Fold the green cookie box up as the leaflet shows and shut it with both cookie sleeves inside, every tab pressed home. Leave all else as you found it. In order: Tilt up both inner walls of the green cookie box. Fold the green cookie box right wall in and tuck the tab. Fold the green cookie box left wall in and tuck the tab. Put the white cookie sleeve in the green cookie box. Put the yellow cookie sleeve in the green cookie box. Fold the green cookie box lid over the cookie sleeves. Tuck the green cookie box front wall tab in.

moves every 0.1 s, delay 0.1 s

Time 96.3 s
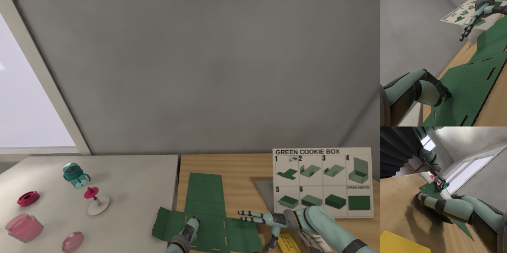C529 R565656311455589510414454522080t579531577i522620582m503629586e617610234 L505656312523586545460550423000t511459602i517464603m503460604e439639219

L499506499
L499506499t508470478m501514492
L499506500t507473483i497519488m501513494
Lt506478487i497516490m501512495
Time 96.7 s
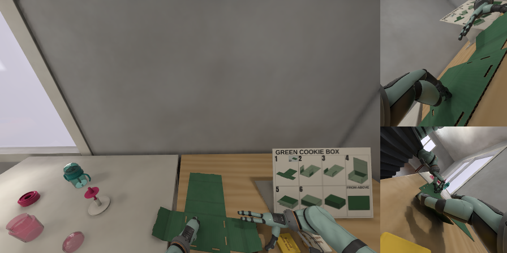C529 R565656311455589511414454521080t579531577i522620582m503629585e617610235 L505657313524586545460551424000t511459602i517464603m503459604e439639219

Lt505482490i498513492m501510496
Lt504486493i498510495m501508497
Lt503491496i499507497m501507498
Lt503496499i499504498m500505499
R496504501 Lt502499500i500502499m499504499
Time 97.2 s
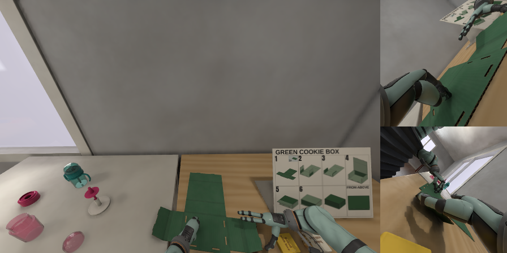C529 R565656311455589511414454521080t579531577i522620582m503629586e618610235 L505657313524586545460551424000t510460602i516462604m504459605e439639219

R491514502500501500500 L499505500
R484514503 Li500502499
R478504503501499500500
R477491502501497500500 L499504500
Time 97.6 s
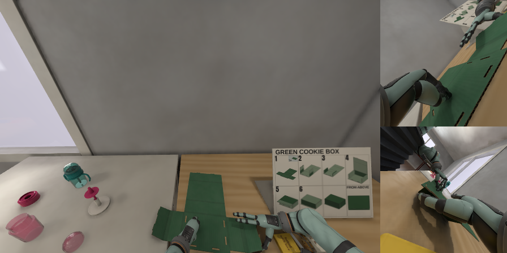C529 R560661312455589511414454522080t579531577i522620582m503629585e614613236 L505657313523586545460551424000t510460602i517462604m504459605e439639219

R480481501500496500500
R482477501500496500500t500498499e505490510
R480476502500496500500t498498501e503490512
R478479503500496500500t497498503
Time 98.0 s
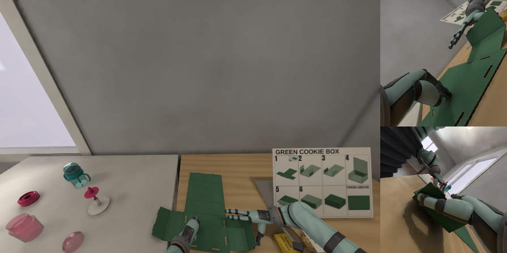C529 R552653313454589509413454516080t579528577i522620582m503629585e614611240 L505657312523586545460551424000t510461602i517462604m504459605e439639219

R475484503500496500500t495499505
R473492502500497500500t494500505
R473501502500498500500t493501505
R473508503t493502505
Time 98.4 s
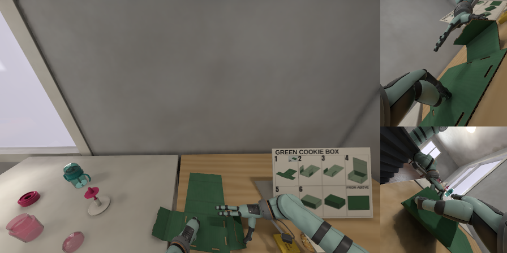C529 R541648314454589506412454511080t578522579i522620582m503629585e612610246 L505657313523586545460551424000t510461602i517462604m504459605e439639219

R472511503
R479508502
R490504501t499501501
Rt503502497
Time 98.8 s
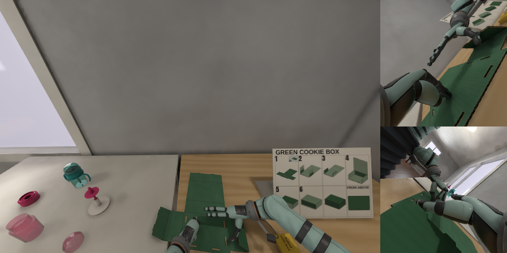C529 R532652315454589505412454511080t572525584i522620582m503629585e606614249 L506657312524586545460551424000t510461602i517462604m504459605e439639219

Rt508504492
Rt508504491
hold
hold
